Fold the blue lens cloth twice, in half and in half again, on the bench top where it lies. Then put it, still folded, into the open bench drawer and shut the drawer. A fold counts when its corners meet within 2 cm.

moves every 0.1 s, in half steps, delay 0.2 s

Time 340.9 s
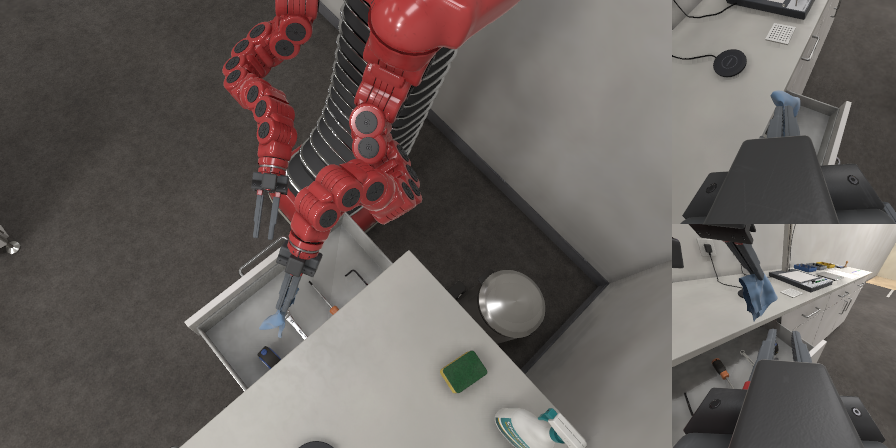C569 R484774337491525404400500509022e464777442 L495764296476570433406500534002e551745353

R608494445476496502500 L545432467492468501500
R579496465482496503500 L532450476493478503500
R542496484 L518472488
hold
R500498502
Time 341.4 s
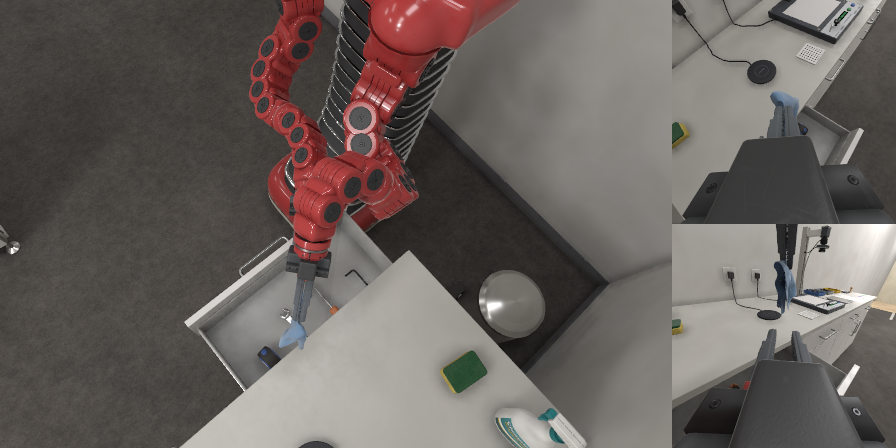C569 R506773325494509401400500506022e484786432 L504751289489567426401499513002e548734352

hold
hold
hold
hold
hold
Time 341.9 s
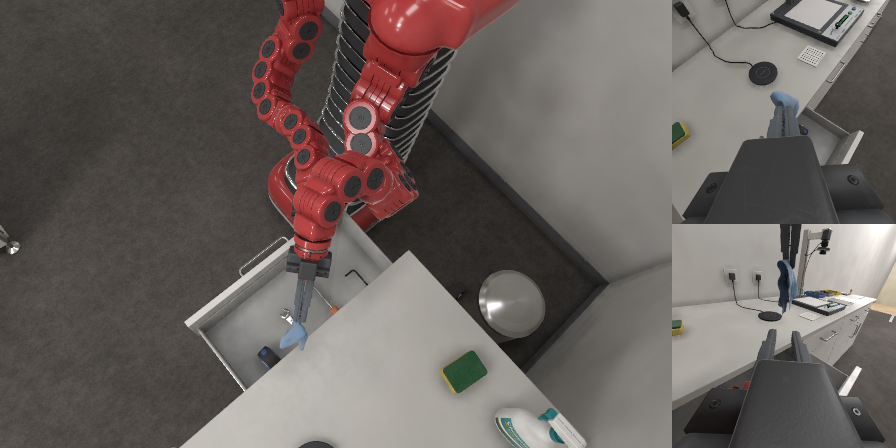C569 R506773325494508401400500506022e486787432 L504750289490566426401499513002e548734352

hold
hold
hold
R499500476492500500500
R499502449486500499500
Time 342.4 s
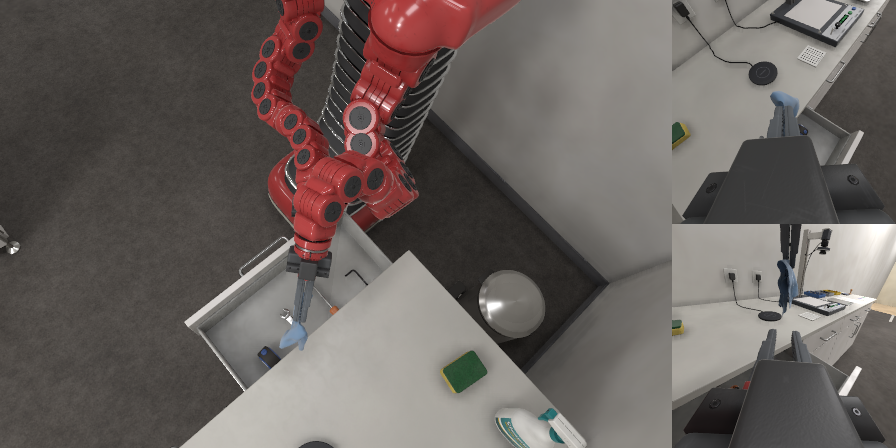C569 R506773325494508401400500506022e486787432 L504750289489566426401499513002e548734352

R498506427480500500500
R498508425478502502500
R499508429478502502500
R500508435480500502500
R503506442486498501500
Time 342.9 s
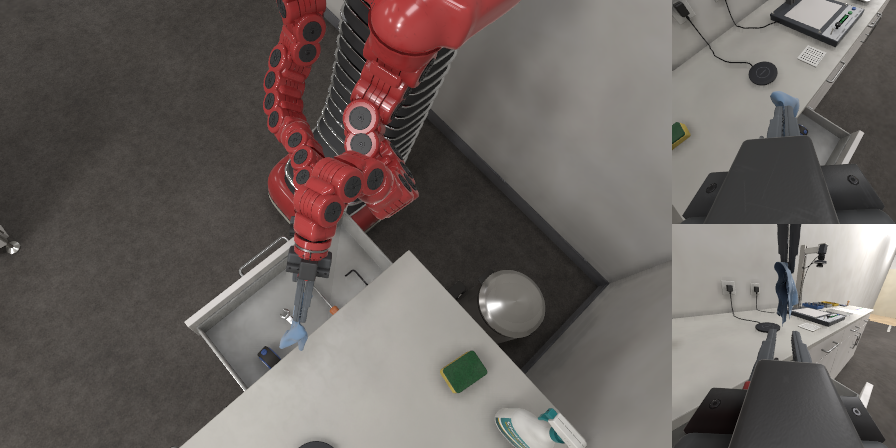C569 R505774312493496400400500507022e493790426 L504750289489566426401499513002e548734352

R504504448492498501500
R506498456496498501500
R504500458
R503496461
R503498461
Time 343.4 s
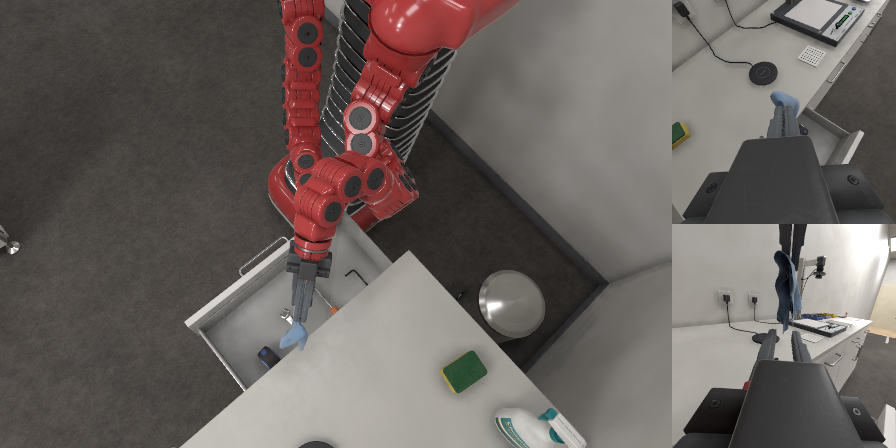C569 R505775300493487401400500507022e503792417 L504750289490566426401499513002e548734352

R503500471
hold
R501500496502498500500
hold
hold
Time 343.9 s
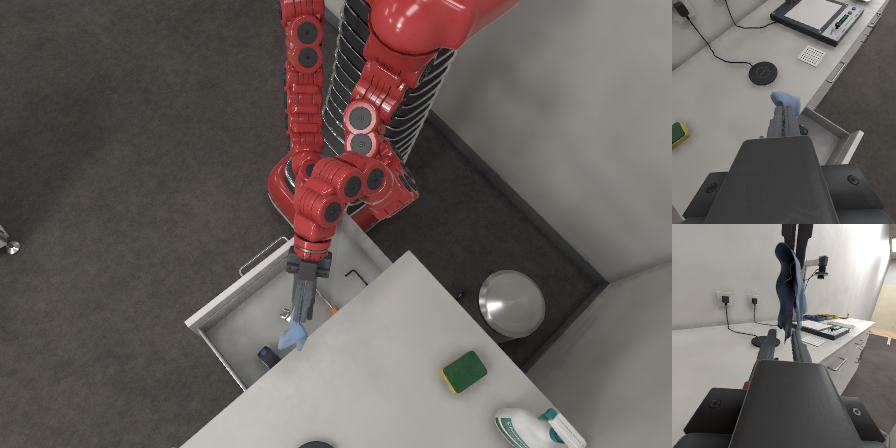C569 R505775293494487401400500506022e505788411 L504750289489566426401499513002e547734352

hold
hold
hold
R501496504500500500478
hold
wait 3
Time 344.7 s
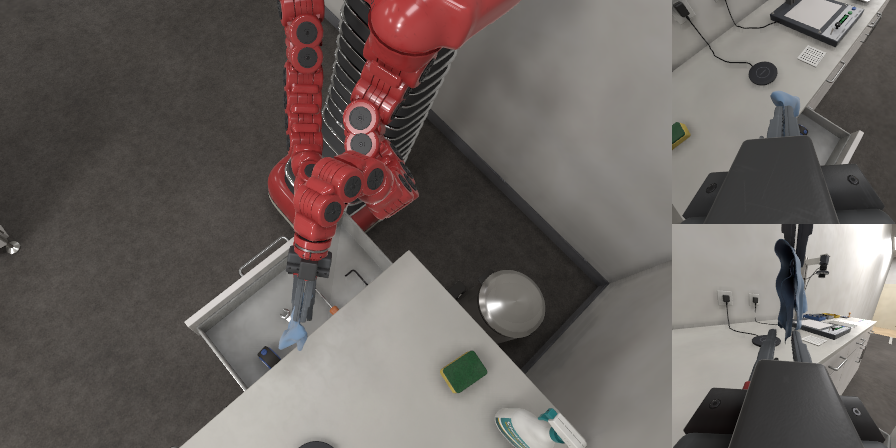C569 R505775293494488401400500506021e505788411 L504750289489566426401499513002e548734352

hold
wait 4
R499494504
hold
hold
R499496504
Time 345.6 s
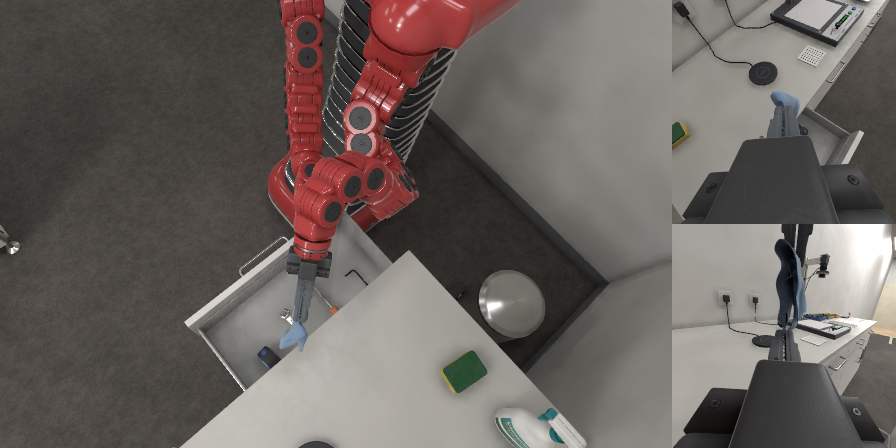C569 R505775293494488401400500506002e505788411 L504750289489566426401499513002e548734352

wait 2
R499494506499500486500 L491500506497504496500
R498492509501498471500 L479504508497510494500
R498490511500496459500 L471508508495516493500
R496490511502496457500 L469510506495518495500e494524499
R496490511502496457500 L471510506493518495500e491532496
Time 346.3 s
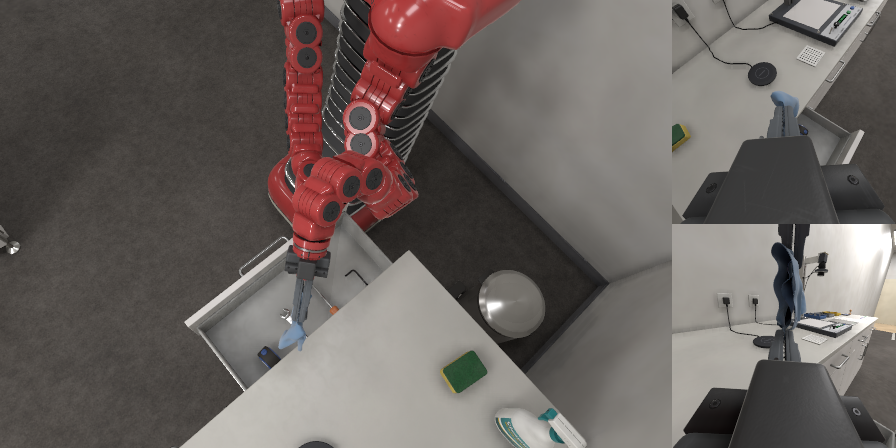C569 R505774293493488401401510506002e505788411 L502751289488566426401501516002e547735352

R498490511500496457500 L471510506493518495500e489530496
R496488511500496455500 L471510506493518495500e494532499
R496488511500496455500e501496504 L470512504495518497500e494528499
R496488511500494455500e492498501 L470512504495518497500
R496490509500494457500e490502502 L469514506493520495500
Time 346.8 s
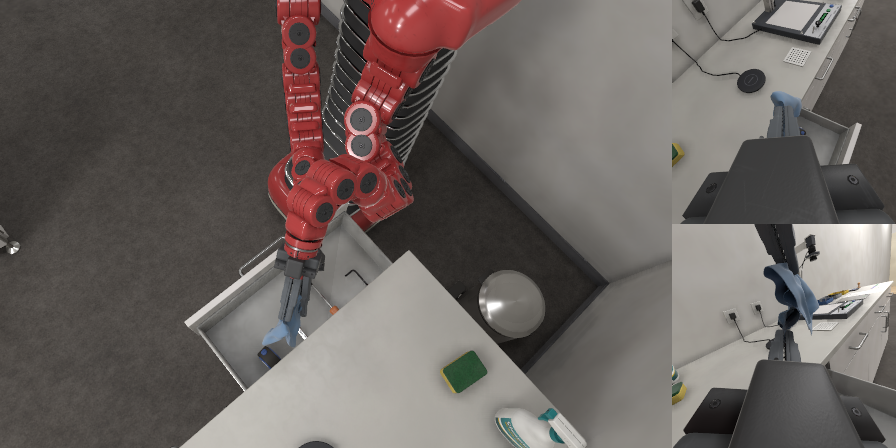C569 R504774295493491401408538503002e506788412 L496754290482563425404506528002e545740352

R498492509500496457500e490502502 L469512506493520495500
R500490508500496459500e492498501 L471510506493518495500
R500492508501498471500 L480504504495512497500
R497494507501500484500
R499496504
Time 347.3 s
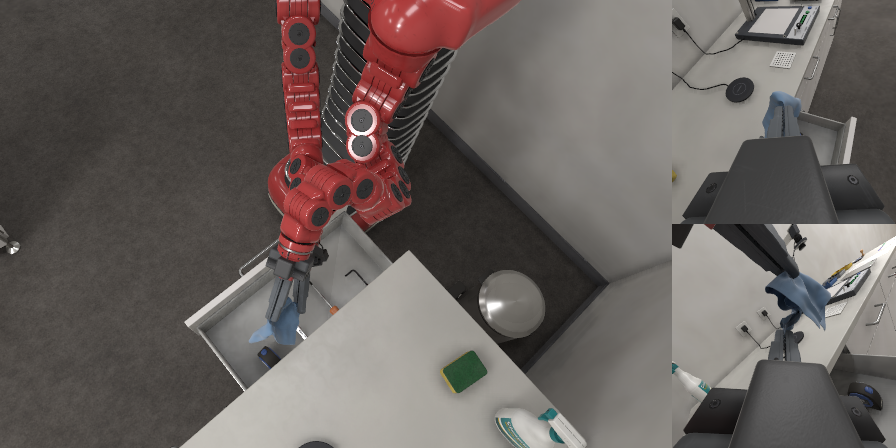C569 R504772296494493400425566500002e505788413 L489757290474561425409510540002e545744352

L503498504
L501498504
hold
hold
hold
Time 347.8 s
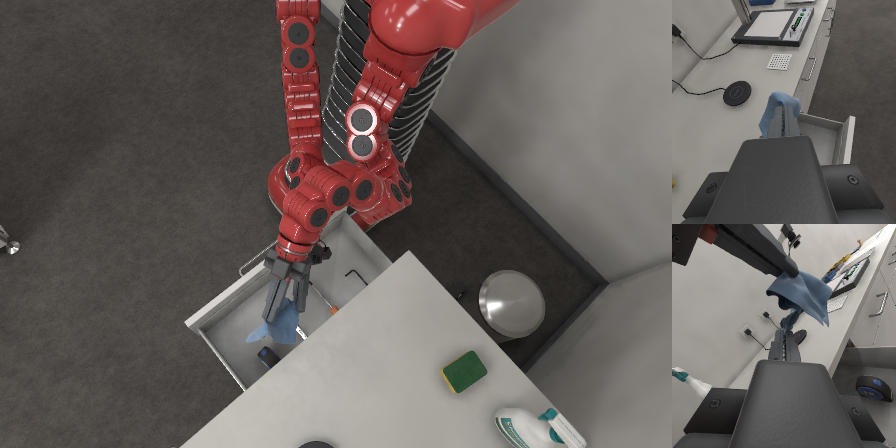C569 R504772296494494400429571500002e505788413 L488757290472560425410511543002e545745353

hold
R496496509501498486500 L512486500501498506533
R490494514502496469500 L522476498502494512500
R487494519502494457500 L532468496503490516500
R488494521504494455500 L532466496501488516500
R488490521504494455500 L535468493501488516500e529484494
R492486520504494455500 L539472493501488516500e538484497
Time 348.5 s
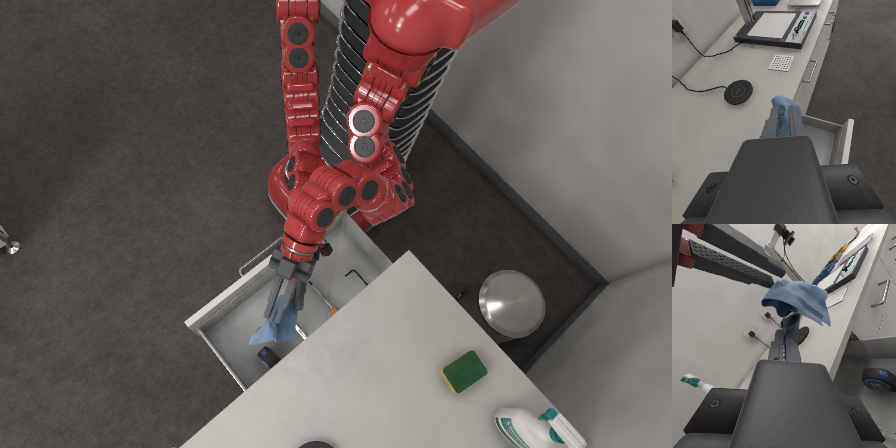C569 R502771298495496400440580500002e504788414 L491755290471560425409506540020e547744352

R497482517502494455500e495496505 L545480491503488518500e547486501
R498476513502494455500 L549484489504488522500e551494503
R498474511504496457500e504492499 L547492489505486528500e549504503
R502476510505494460500e501486496 L543496490507484535500
R504478509507494464500e503482495 L539498491507482539500
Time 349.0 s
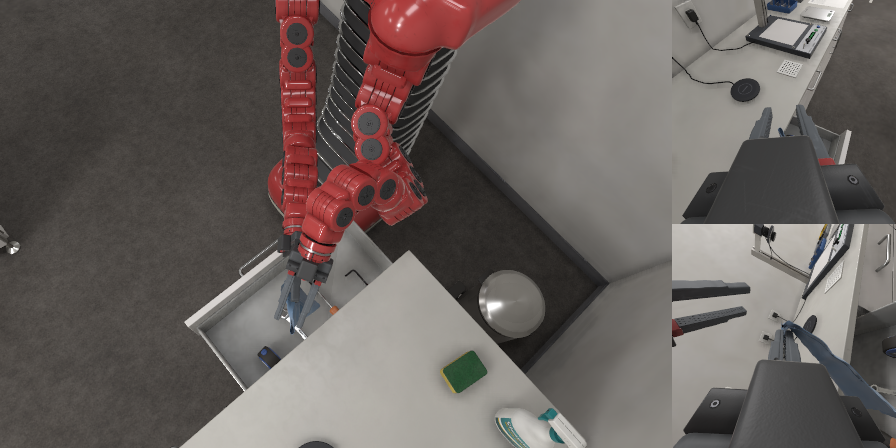C569 R501769302499500400470595500002e501788417 L499750287471557423405493531035e556741352

R504478509507494464500e506480497 L539498489508482541500
R508478509507494464500e503482493 L541502488508482541500
R508472509506496464500 L544504488508482543500
R509472506505494464500 L546504487508482543500
R510470508505494464500 L548504487508482543500
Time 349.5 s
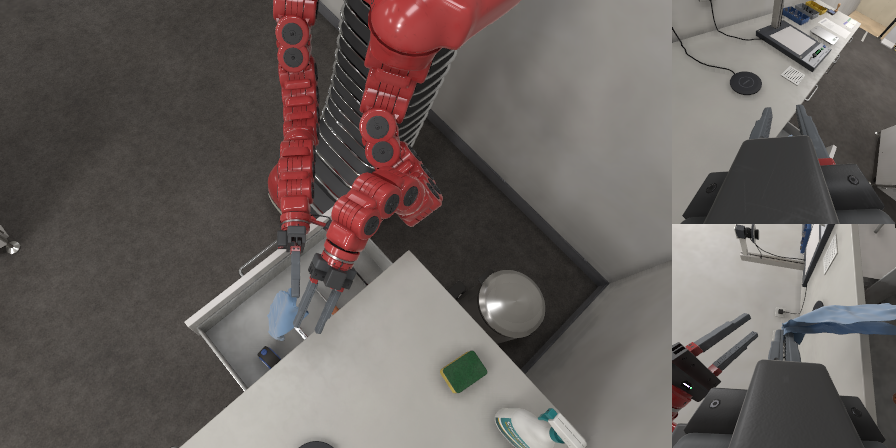C569 R502765303503504400498600504002e502785416 L508750284465553423408466518035e566745353

R509470506507494464500 L550508486508482541500
R511470506507494464500 L550510486508482541500
R513472504507494464500 L549510489508482541500
R513470504507494464500 L547510491508482541500
R513470504507494464500 L546512495508482541500
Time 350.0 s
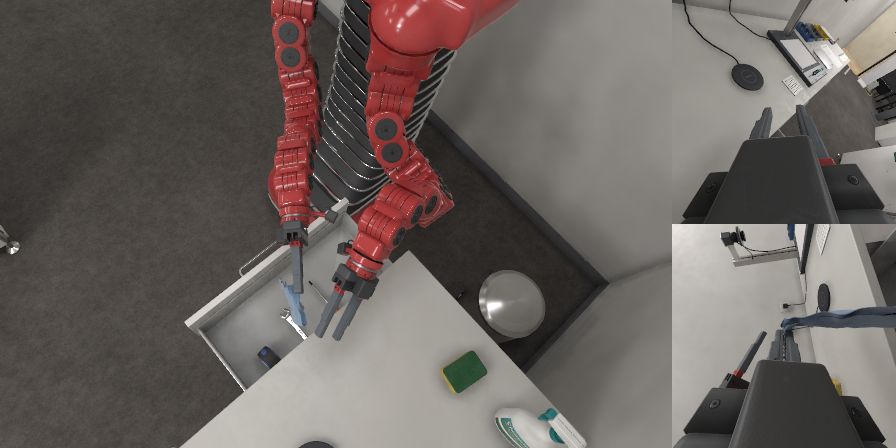C569 R504759304509507401524597509002e504780415 L519752280461547421422438502035e576753356

R513470504507494464500 L543512500508482541500
R515472503507494464500 L542516504510482541500
R513472502506496466500 L538518507512484541500
R513476502507496472500 L530516511514488542500
R512478500506496478500 L527516511518492541500
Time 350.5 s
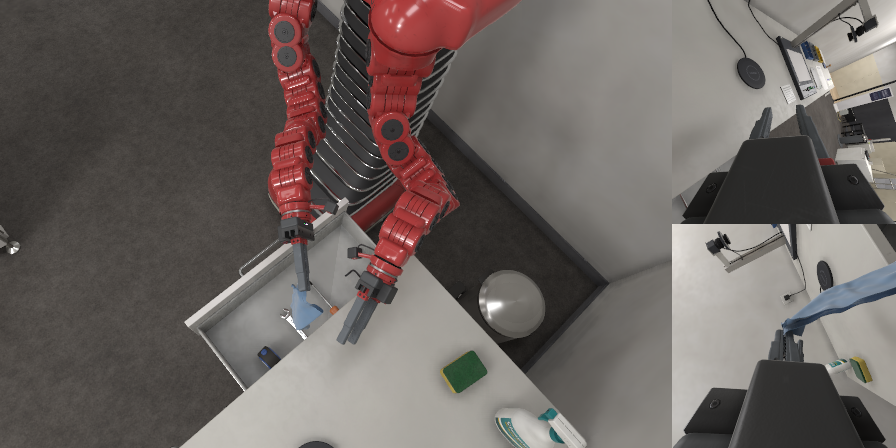C569 R506754304515508401549586515002e505774413 L528755279458540418445418488035e582762361

R512480500507496482500 L521516514520496541500
R510480500507496482500 L521518514522498541500
R512480500509496482500 L520518519524498540500
R512478500507496482500 L520518521524498540500e515528514
R510478498507498482500 L519520523524496540500e513528516
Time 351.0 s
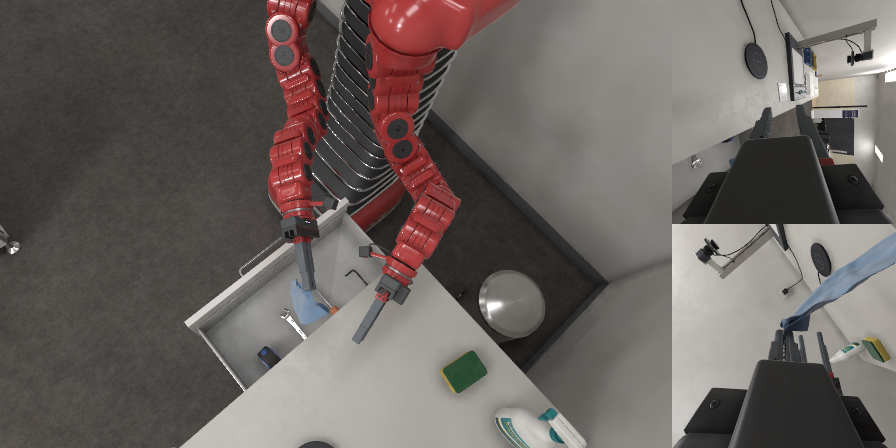C569 R509750303519510402562576520002e505770411 L534760281452537421473408473035e585770364

R510480498507498482500 L519520523524496538500
R512480498507496482500 L515520524522496541500
R512480498507496482500 L515518526522498539500
R512480498507496482500 L513520528522498541500
R514482497509496482500 L515520528524498540500
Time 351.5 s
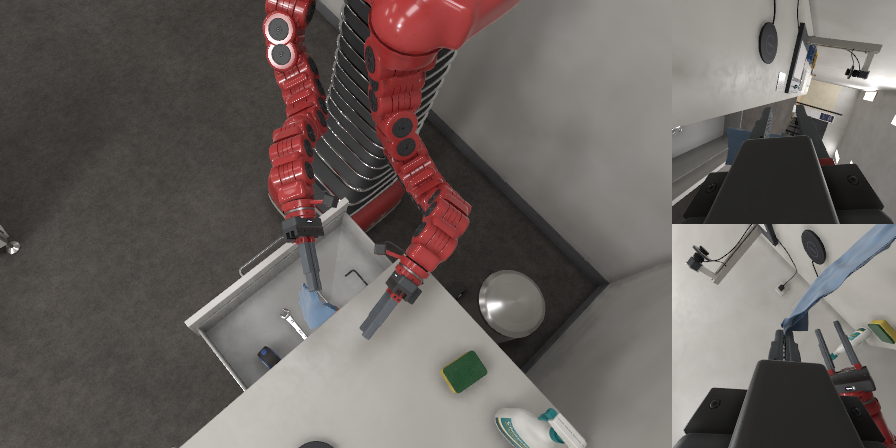C569 R512746302522513403571565525002e505765409 L538764285443536426501410456035e587776367

R514482497509496482500 L513520528524498540500
R516480497509496482500 L515520528524496540500
R514480497507496482500 L514520530522496541500
R511480496507498482500 L516520530522496541500
R511480496507498482500 L515520528522498539500
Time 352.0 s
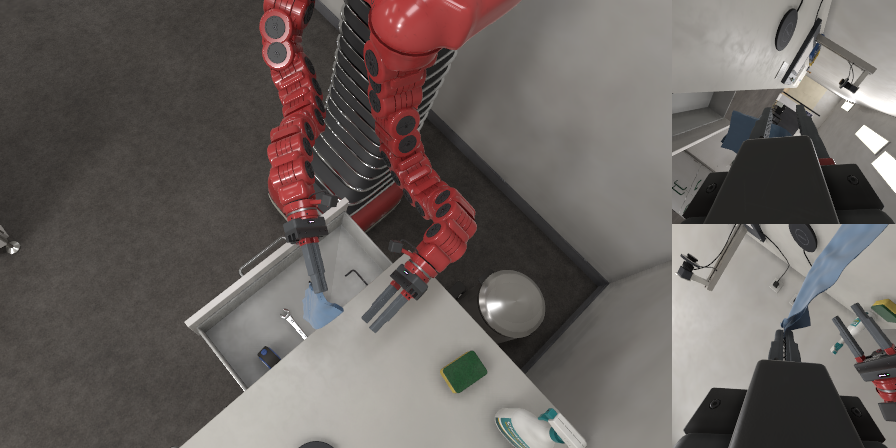C569 R514742301527515405578554531002e503760407 L541769290434530431528424441035e587784372

R511480496507496482500 L515520528524498540500
R514480497507496482500 L515522528524498540500
R514480497507496482500 L514520530524498540500e497532529
R514480497507496482500 L515518528522498539500
R514480497507496482500 L517518527522496539500
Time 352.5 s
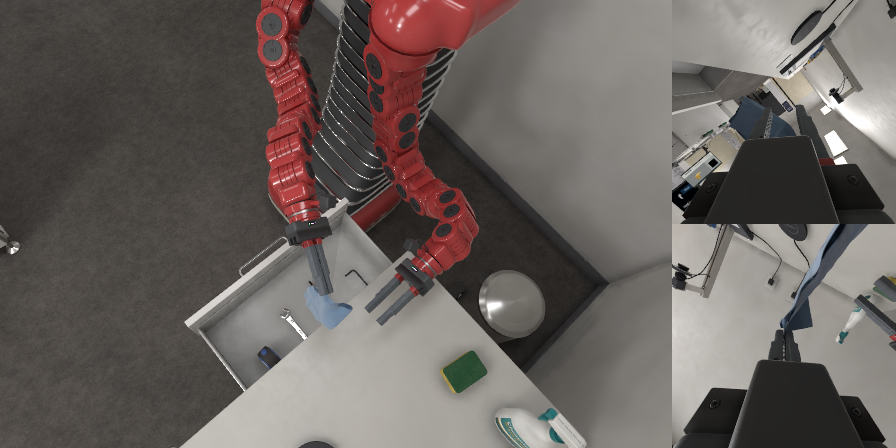C569 R517739299531516406584541535002e500755405 L545774296428521433549447431035e586792378

R514480497507496482500 L517518527522496541500
R512480498507496484500 L515518526522496539500
R508484499506498489500 L510512519515498528500
hold
hold
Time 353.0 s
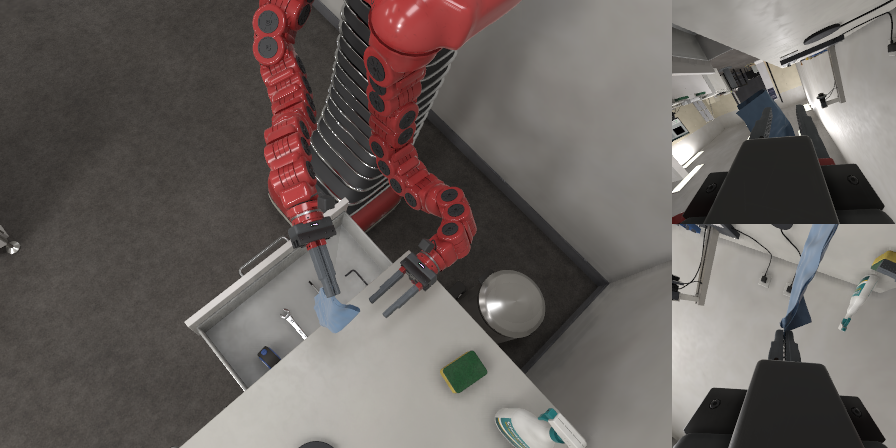C569 R520735298535517408588528539002e497751403 L548779301425510434562476426035e584799385

hold
hold
L501496504
R501498504
R501500504
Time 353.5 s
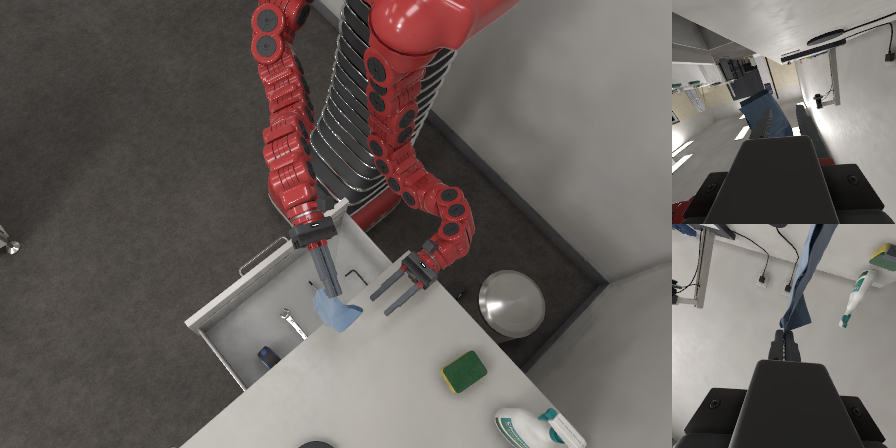C569 R520734297536517408588525540002e497750402 L549780302425508434564483425035e583800386

hold
hold
hold
hold
hold
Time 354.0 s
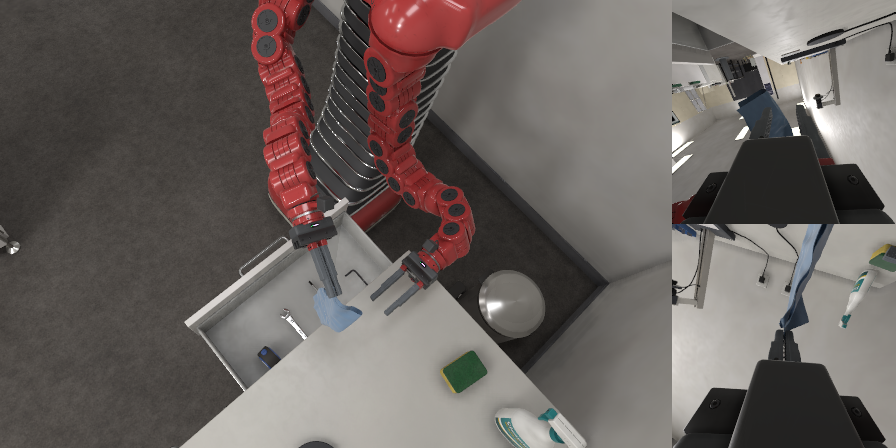C569 R520735297536517408588525540002e497750402 L549780302425508434564482425035e583800386

hold
hold
hold
hold
hold
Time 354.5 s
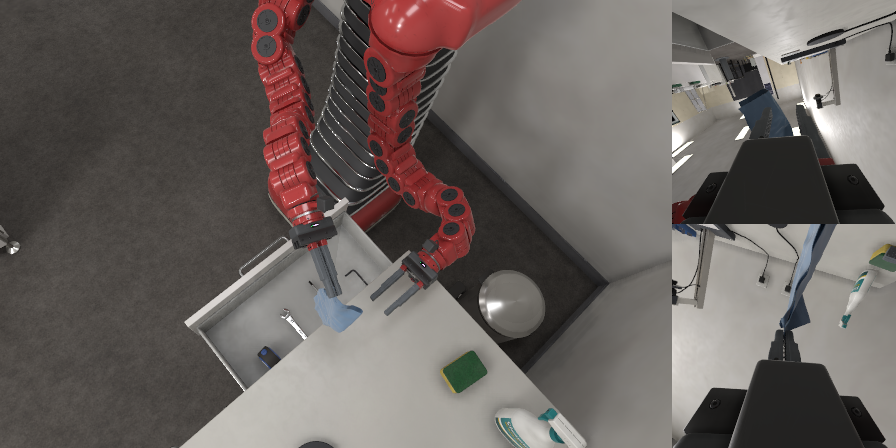C569 R520735297536517408588525540002e497750402 L549780302425508434564482425035e583800386

hold
E500498
E503481
E507455
E511429
E512421
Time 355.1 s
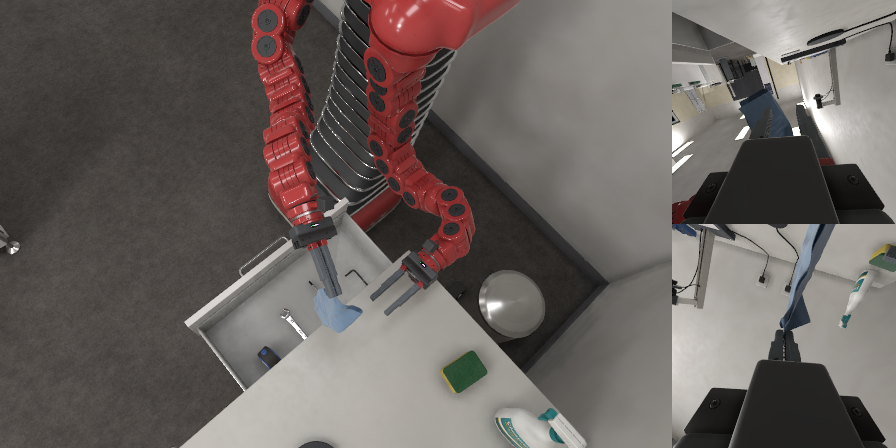C569 R520735297536517408588525540002e497750402 L549780302425508434564482425035e583800386

E509437
hold
hold
hold
hold
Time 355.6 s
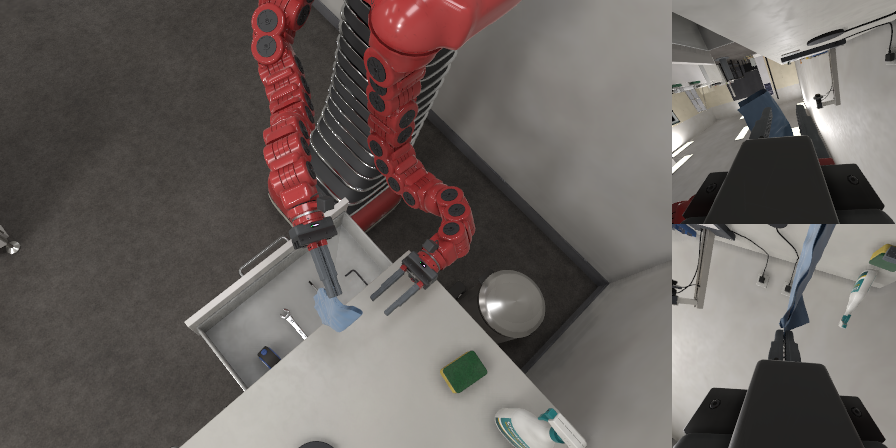C569 R520735297536517408588525540002e497750402 L549780302425508434564482425035e583800386

hold
hold
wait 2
Re501506494
hold
Re505516489
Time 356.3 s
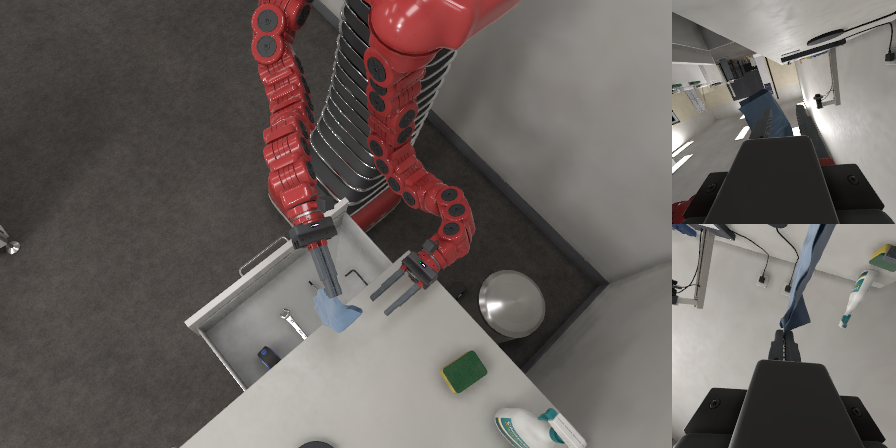C569 R520735297536517408588525540002e497750402 L549780302425508434564482425035e583800386

hold
Re500518484
R500494502
Re490514487
hold
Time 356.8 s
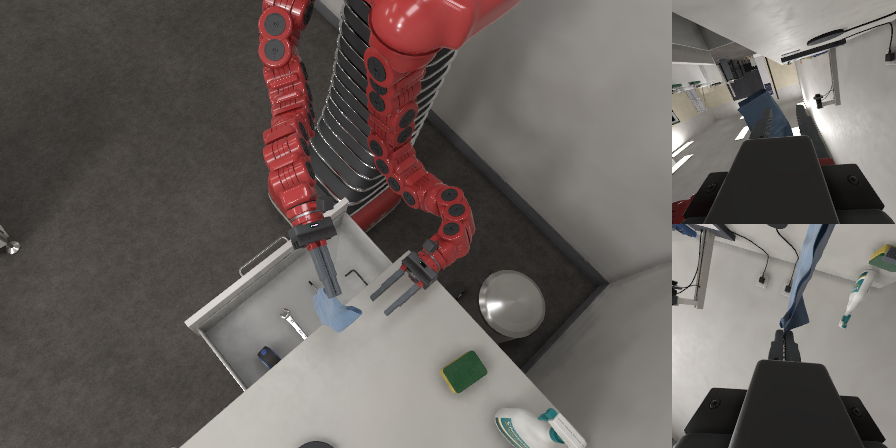C569 R520735298536517408588525540002e497752400 L549780302425508434564482425035e583800386

Re486512490
hold
hold
Re486502498
Re484502498
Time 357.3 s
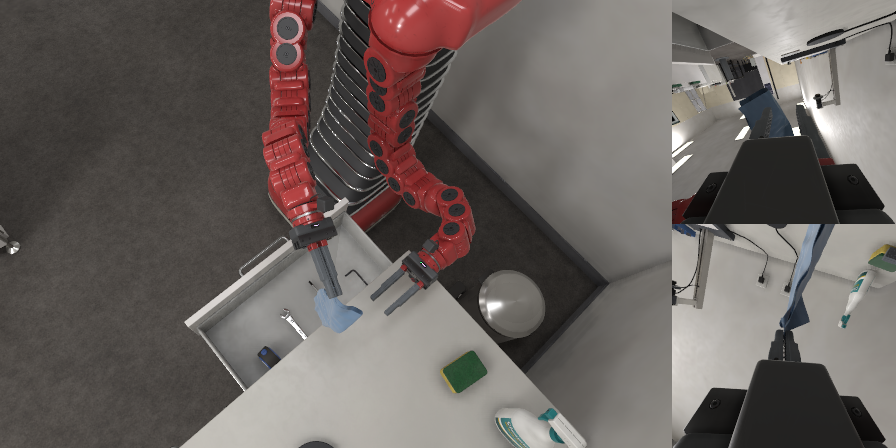C569 R520735297536518408588525540002e495755398 L549780302425508434564482425035e584800386

Re480500499
Re478496501
Re474494503
Re473490506
Re469488508
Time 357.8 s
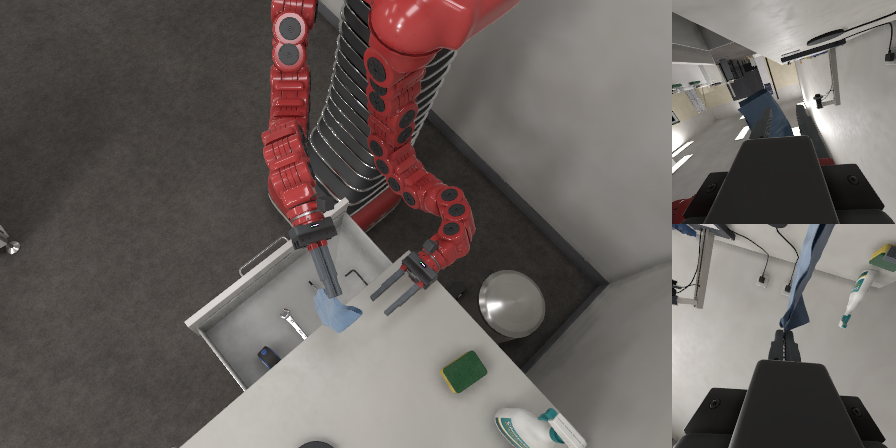C569 R520735297536517408588525540002e494755398 L549780302425508434564482425035e583800386

Re467482511
Re468478514
Re468474518
Re469468522
Re471462526
Re474458530
R500496502502500498500e480494499
R494490501511502490500e486428530 Le500498498
R488484498522506483500e502436502
R486474500533506475500e489430479
R497456510537506473500e514362514
R491458505539506473500e519358509 L502496502
R478468499538510471500 L502498502
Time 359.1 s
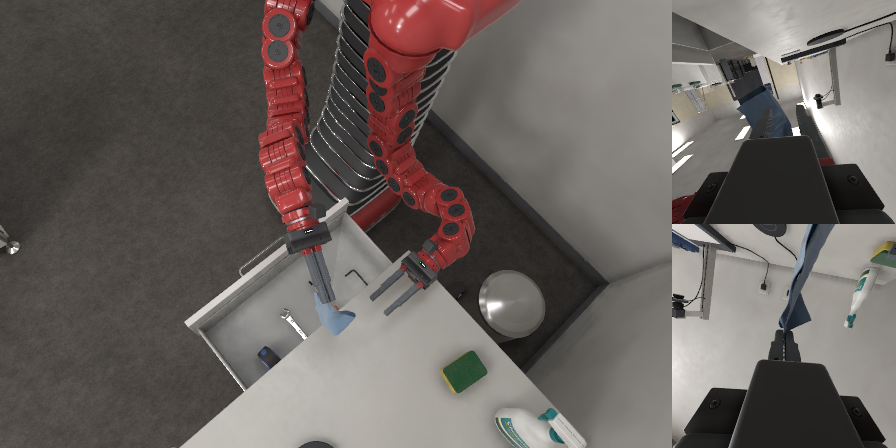C569 R518736295535522409591515539002e494751397 L549780302425508434564482425035e583800386

R447426509538520456500 L496498501
R428390522543526444500 L499496504
R426386532547530433500
R436408535549528433500e511320519 Le502500502
R466454531540518450500 L500496502
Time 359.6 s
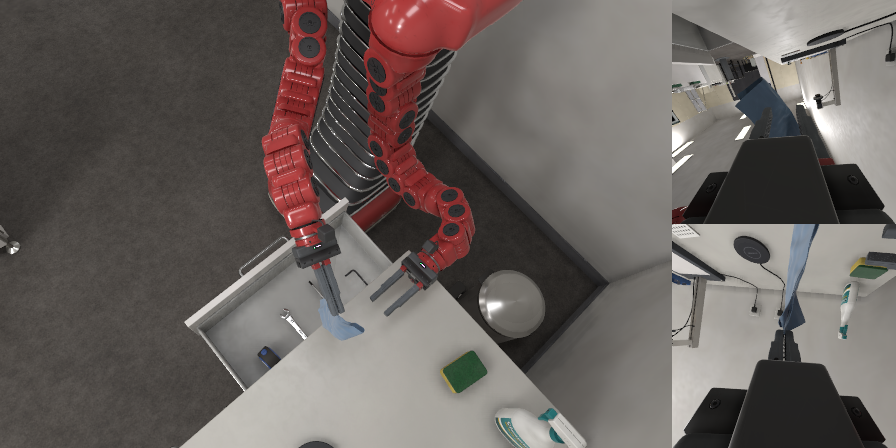C569 R521738290536540416591506542002e496736391 L549780302425508434564482425035e583800386

hold
R501500504508502497500
R500498502 L500498502
hold
L499496504
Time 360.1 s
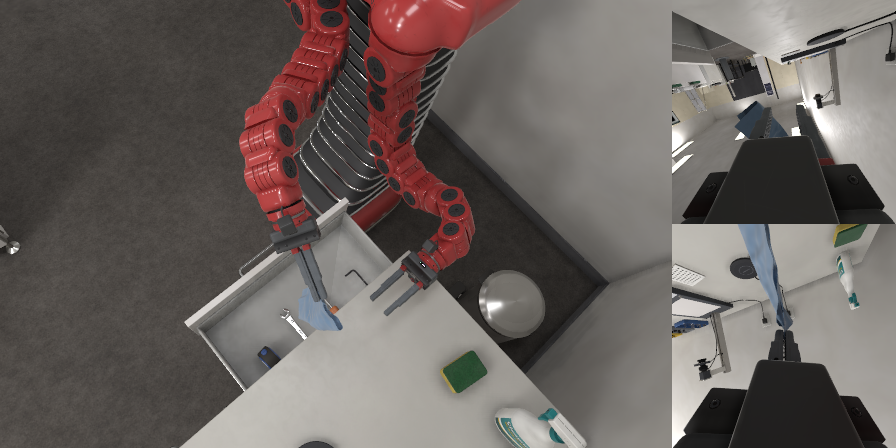C569 R513727294539547421591470528002e498713394 L549780302425508434564482425035e584800386

hold
R500498502
hold
hold
hold
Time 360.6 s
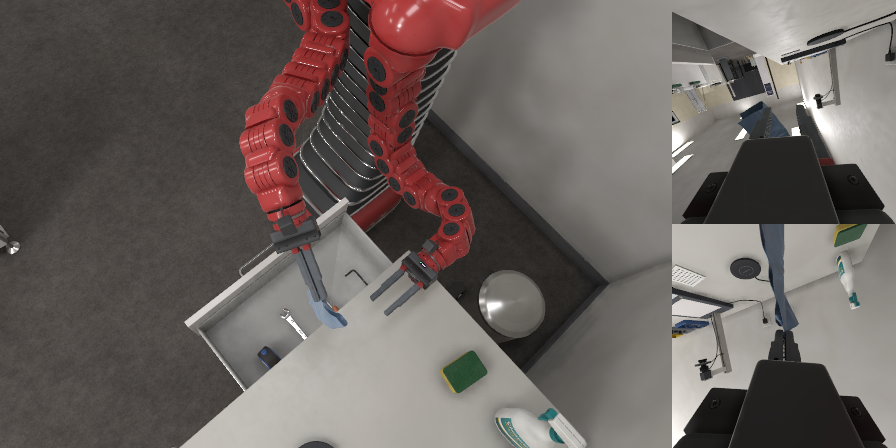C569 R513727294539547421591470527002e498713394 L549780302425508434564482425035e584800386

hold
hold
R492504499
R481514493
R474520489
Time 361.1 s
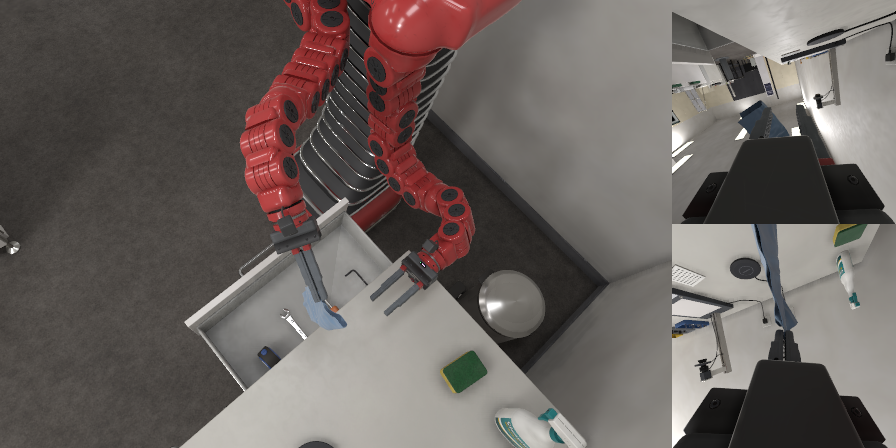C569 R513727294539547421591470527002e498713394 L549780302425508434564482425035e584800386

R472522488
R474522489
R472522488
R472522488
R472522488
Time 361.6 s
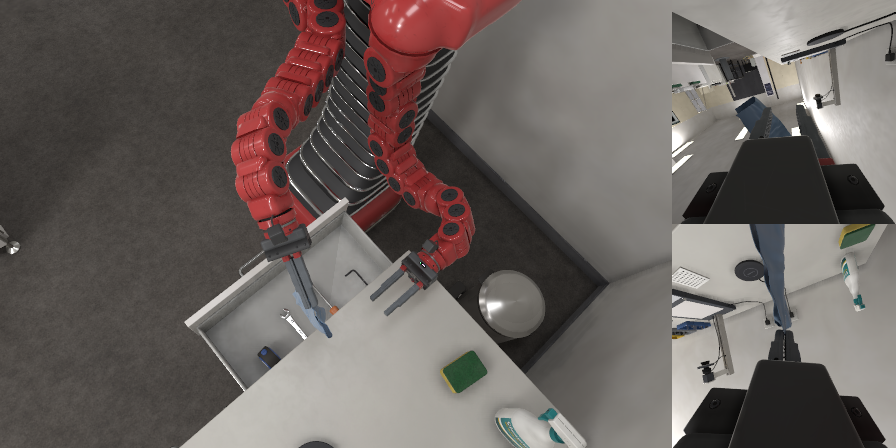C569 R509731292539547421591470527002e494714392 L549780302425508434564482425035e584800386

R474522489
R474524489
R472524490
R472522488
R470522488
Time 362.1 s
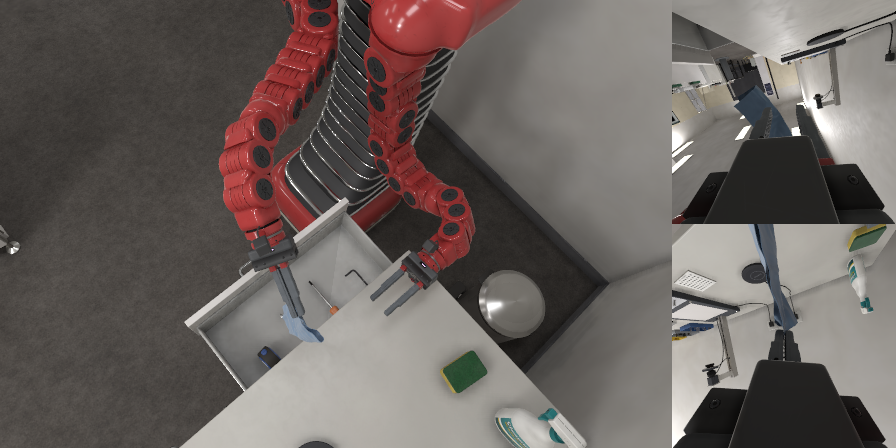C569 R503737288539547421591470527002e489714390 L549780302425508434564482425035e584800386

R474522489
R472522490
R474520487
R472520486
R475522491
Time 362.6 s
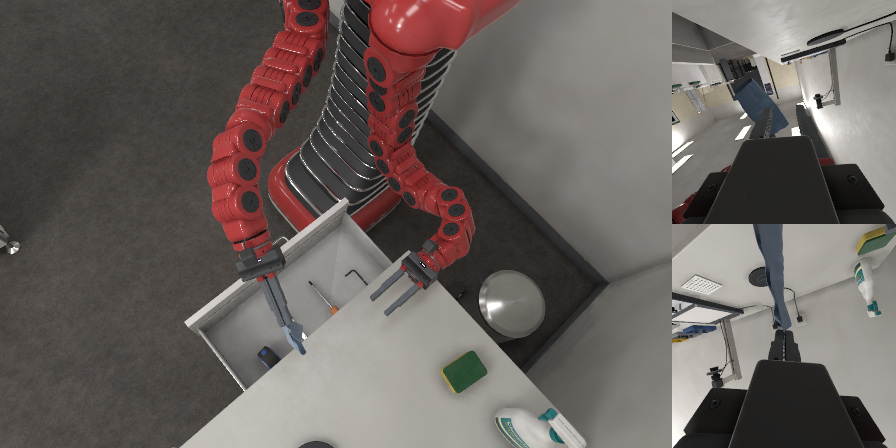C569 R497743285539547421591470527002e482714388 L549780302425508434564482425035e584800386

R490504501e467542494 Le500500500
R512486513e498556500 Le500500500
R527472521e523552505 Le498500498
R536468525498498498500e533528508 Le497500496
R533470524e533506508 L503496504
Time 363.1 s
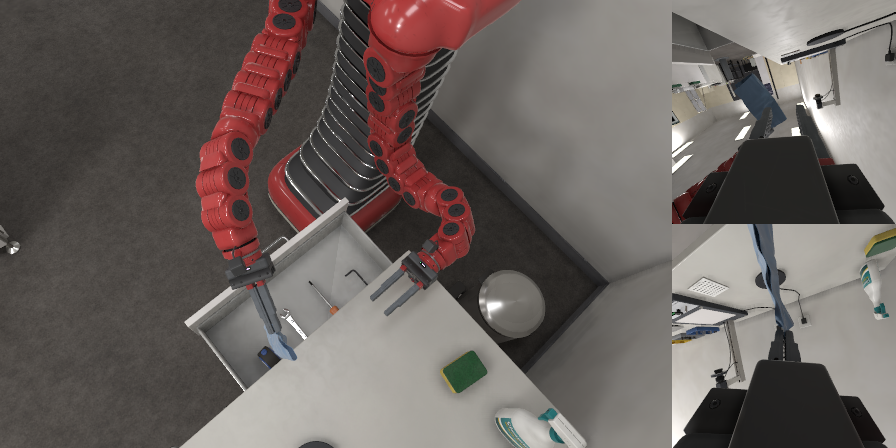C569 R493746282539548421592470527002e475719386 L549780302425508434564482425035e584800386

R533468522e535494507
R533468522
R533468522 L500498502
R533468522
R533468522
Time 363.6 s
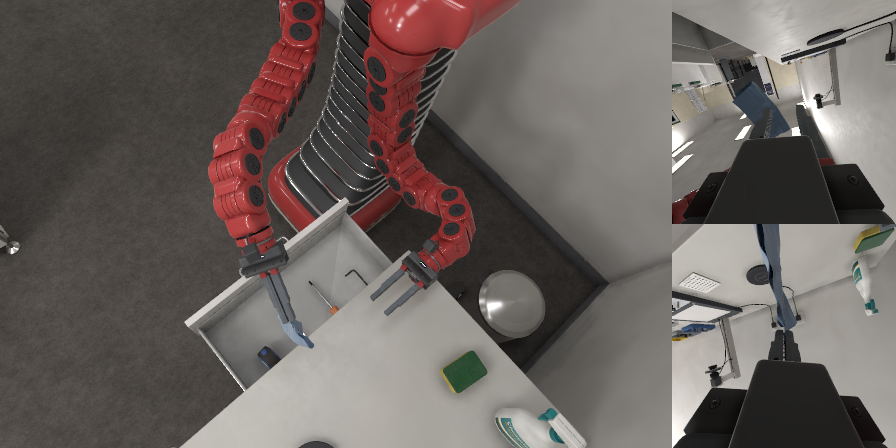C569 R500739287540546421591470528002e482723388 L549780302425508434564482425035e584800386

R531466522
R529466522
R531468522
R531466522
R533466522
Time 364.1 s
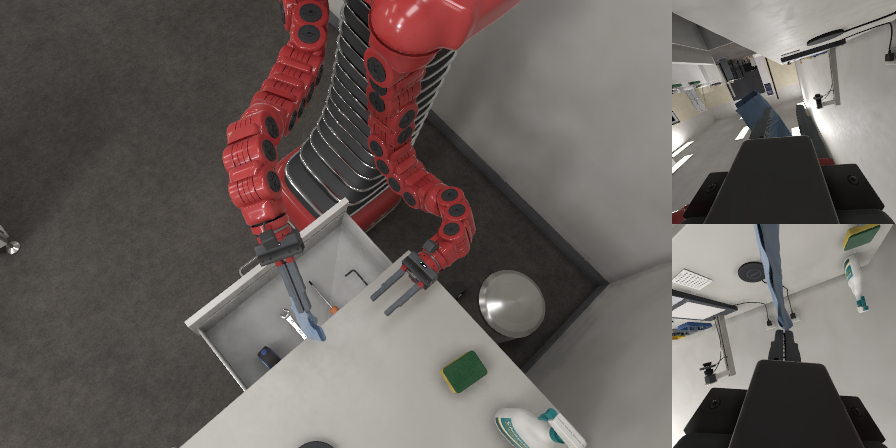C569 R507733291540547421591470528002e487722390 L549780302425508434564482425035e584800386

R524476517
R503496504
R481514491
R466528484
R463532483
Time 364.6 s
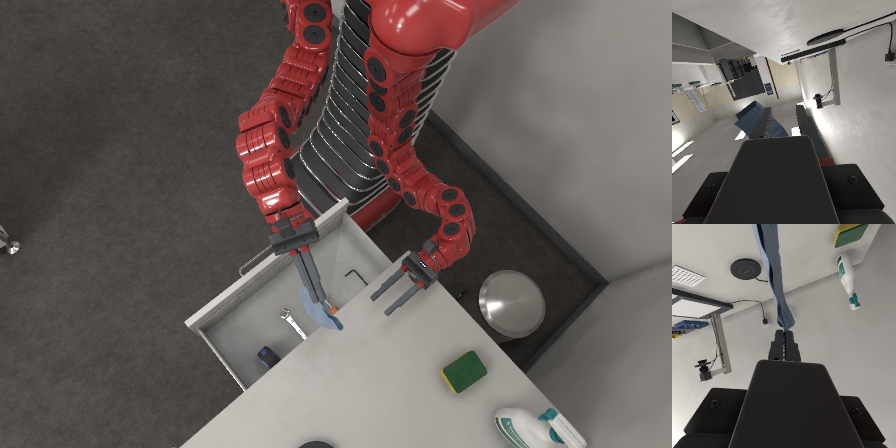C569 R512728294540547421591470528002e491721391 L549780302425508434564482425035e584800386

R463530483
R463528483
R465532483
R464534485
R463532483
